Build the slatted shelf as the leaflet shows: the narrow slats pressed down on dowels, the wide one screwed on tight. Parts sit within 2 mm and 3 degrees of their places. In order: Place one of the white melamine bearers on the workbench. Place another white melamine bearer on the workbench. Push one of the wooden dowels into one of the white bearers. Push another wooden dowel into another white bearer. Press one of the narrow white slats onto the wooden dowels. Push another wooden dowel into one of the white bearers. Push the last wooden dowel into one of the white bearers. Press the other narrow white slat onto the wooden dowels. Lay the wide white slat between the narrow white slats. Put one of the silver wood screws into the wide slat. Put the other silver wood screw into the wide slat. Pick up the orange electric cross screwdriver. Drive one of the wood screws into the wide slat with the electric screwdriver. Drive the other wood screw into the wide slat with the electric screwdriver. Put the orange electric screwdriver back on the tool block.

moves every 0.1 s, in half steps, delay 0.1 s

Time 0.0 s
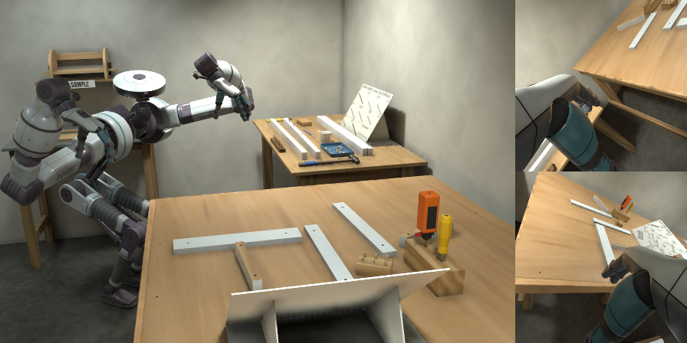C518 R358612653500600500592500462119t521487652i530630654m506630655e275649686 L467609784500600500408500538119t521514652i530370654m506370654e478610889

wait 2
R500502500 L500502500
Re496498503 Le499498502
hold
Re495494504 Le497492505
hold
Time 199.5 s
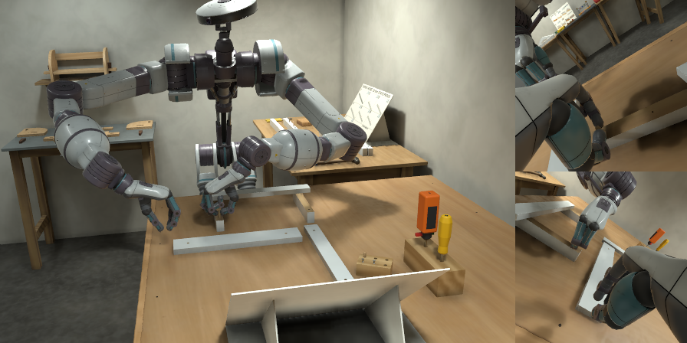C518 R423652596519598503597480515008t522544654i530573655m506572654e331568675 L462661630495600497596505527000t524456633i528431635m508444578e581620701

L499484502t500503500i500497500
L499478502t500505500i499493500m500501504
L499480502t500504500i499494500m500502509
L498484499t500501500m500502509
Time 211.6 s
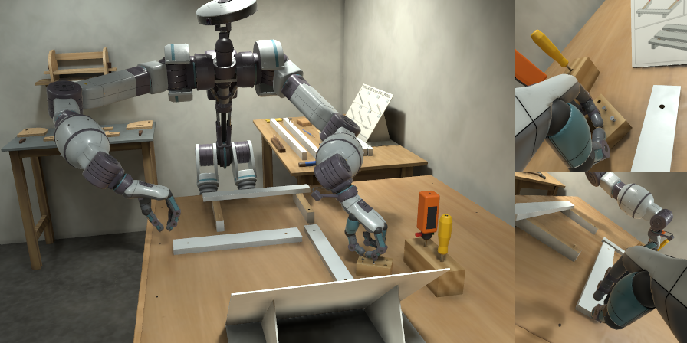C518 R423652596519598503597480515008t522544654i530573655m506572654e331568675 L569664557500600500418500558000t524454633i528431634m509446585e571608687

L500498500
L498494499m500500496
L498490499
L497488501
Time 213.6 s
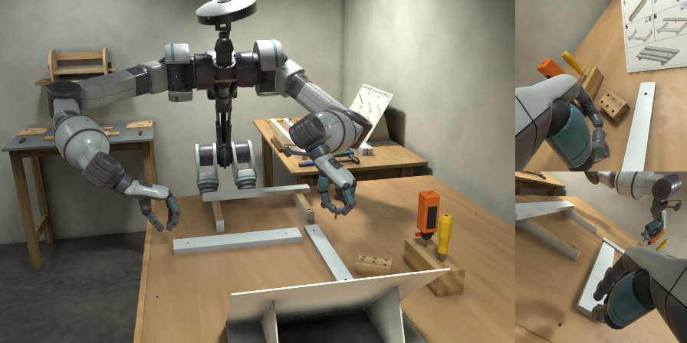C518 R423652596520598503597480515008t522544654i530573655m506572654e331568675 L551639578501600499426502567000t524454633i527431635m509444578e584607695

L493502539503538504500
L496504538502538501500e550498547
L496500538502538501500
L495500540501538503500
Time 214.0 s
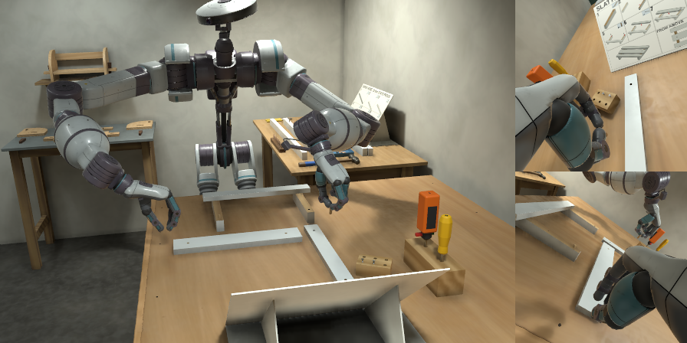C518 R423652596519598503597480515008t522544654i530573655m506572654e331568675 L549639586501600500446501584000t524454633i527431635m509444578e594608704

L495502540501538503500
L493506539501538503500
L492506536502538501500
L494506537502538501500
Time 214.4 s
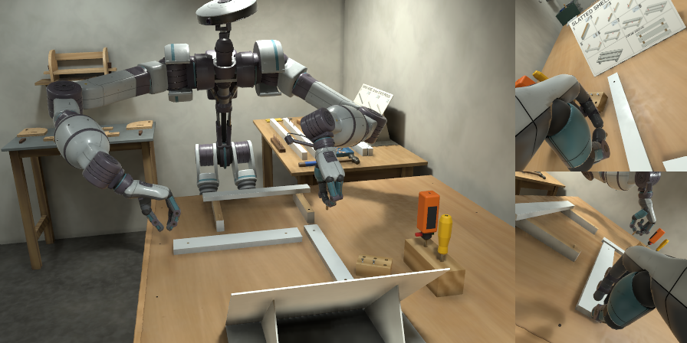C518 R423652596519598503597480515008t522544654i530573655m506572654e331568675 L548639595501600500474500596000t524454633i527431635m509444578e604607715

L496506538501538503500
L496504538501538503500e536486544
L496502538501536503500
L495500536499536502500
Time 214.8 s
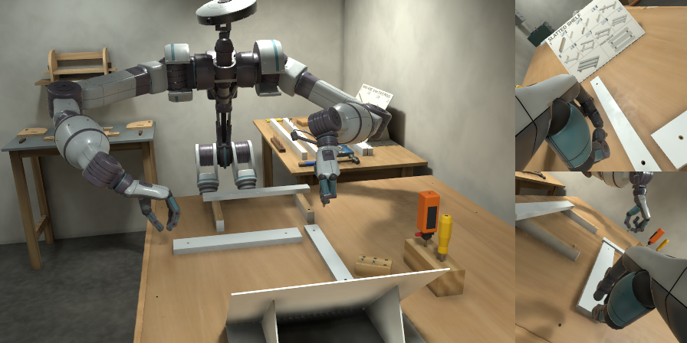C518 R423652596519598503597480515008t522544654i530573655m506572654e331568675 L547640602501600500497500600000t524454633i527431635m509444578e609606722

L494504537501538503500
L494504537501538503500
L496502538502538501500
L494502537502538501500
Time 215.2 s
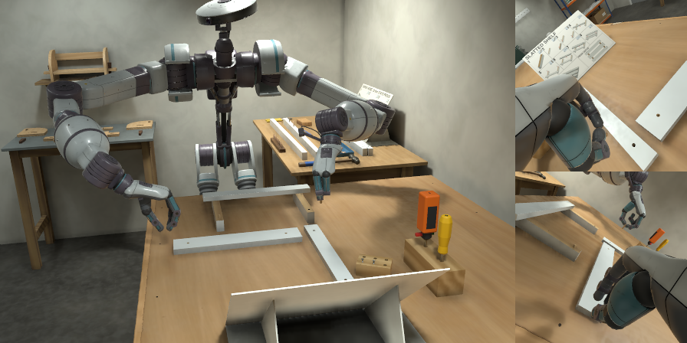C518 R423652596519598503597480515008t522544654i530573655m506572654e331568675 L545640610500600500523500597000t524454633i527431635m509444578e614603729

L491502538501538503500
L491506538501538503500e518484525
L491504538501536503500
L489502537500536500500
